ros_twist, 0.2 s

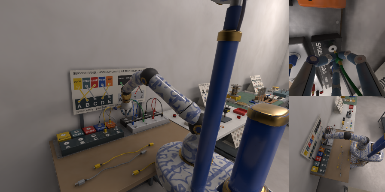R 701 23 91, 34 -21 -92, 79 -46 40, 9, tips 0 -10 144, 13 5 146, -12 4 146. Base. Camera -284 596 611, 76 -58 -30, -59 -81 6

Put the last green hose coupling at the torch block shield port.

twist: {linear: {x: -0.008, y: 0.005, z: -0.033}, angular: {x: 0.09, y: 0.08, z: 0.00}}
gripper: {position: 0.000}
thumb: {thumb_x: 0.000, thumb_y: 0.000, thumb_z: 0.000}
index: {index_x: 0.000, index_y: 0.000, index_z: 0.000}
middle: {middle_x: 0.005, middle_y: 0.006, middle_z: 0.000}
cmd_vel: {linear: {x: 0.000, y: 0.000}, angular: {z: 0.00}}
